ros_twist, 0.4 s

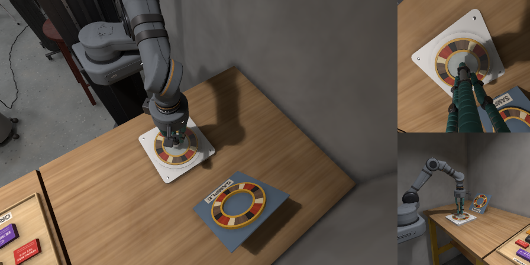R 505 34 69, 0 0 -100, -16 99 0, 29. Base. Camera 786 -79 681, -37 28 -89, 57 82 2

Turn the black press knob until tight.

twist: {linear: {x: 0.000, y: 0.000, z: -0.001}, angular: {x: 0.00, y: 0.00, z: -0.80}}
gripper: {position: 0.041}
cmd_vel: {linear: {x: 0.000, y: 0.000}, angular: {z: 0.000}}
